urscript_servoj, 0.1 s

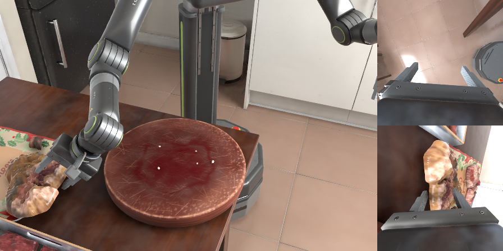R joints 29 42 55 -6 -101 10, 467 -670 52, -34 -61 -72, -35 -62 70, 64. L joints 40 18 80 33 -105 122, 635 241 110, 19 -25 -95, -93 -35 -10, 110. Torso joints 696. Camera 1212 -645 754, -71 32 -63, 41 91 0
servoj([0.5084, 0.7263, 0.9660, -0.1034, -1.7571, 0.1662]) # right
rq_move(107) # right
servoj([0.6918, 0.3173, 1.3967, 0.5762, -1.8352, 2.1245]) # left
rq_move(0) # left
set_torso([0.696])

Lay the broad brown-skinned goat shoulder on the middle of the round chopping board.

servoj([0.4966, 0.7451, 0.9549, -0.0854, -1.7342, 0.1611]) # right
